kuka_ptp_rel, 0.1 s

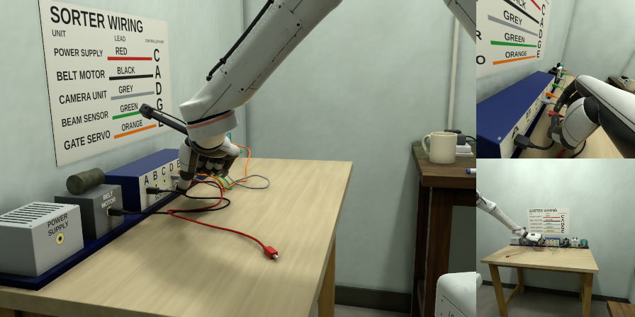R joints 36 29 106 -101 49 139, 533 -535 44, 31 -40 -87, -38 -89 27, 0, tips 24 51 154, 26 80 157, 10 65 87, -15 62 78, -32 60 71. Torso joints 382. Base. Camera 512 452 303, -9 -97 -20, -99 10 -3

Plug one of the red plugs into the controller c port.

PTP_REL {A1 -0.08, A2 0.21, A3 -0.36, A4 0.36, A5 0.29, A6 -0.35}
SET_little({little_x 0.4, little_y -0.9, little_z 1.0})
